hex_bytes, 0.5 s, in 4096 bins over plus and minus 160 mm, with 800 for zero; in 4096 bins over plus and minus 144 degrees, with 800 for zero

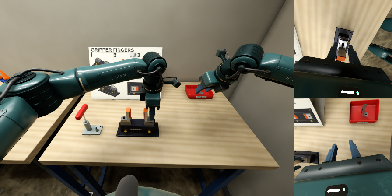R 241 299 425, -13 85 52, 97 1 22, 38. L 20 355 342, 0 100 1, -3 1 -100, 34. Base. Head -8 39. Camera 469, 0 63 78, 100 0 0

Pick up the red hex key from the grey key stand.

800800800800800800A824E58095587FC7FF6E7B19800800800800800
